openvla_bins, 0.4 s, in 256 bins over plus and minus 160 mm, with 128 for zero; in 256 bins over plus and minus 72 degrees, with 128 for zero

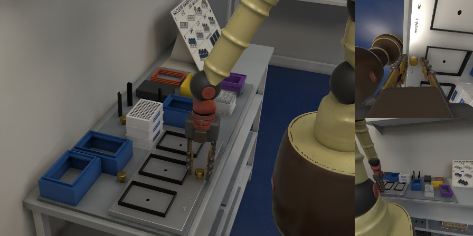R 65 150 1312, -3 84 54, -98 -13 15, 39. Base. Camera 1752, 3 -85 -53

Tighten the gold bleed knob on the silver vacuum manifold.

128 128 128 130 87 101 76 128 128 128
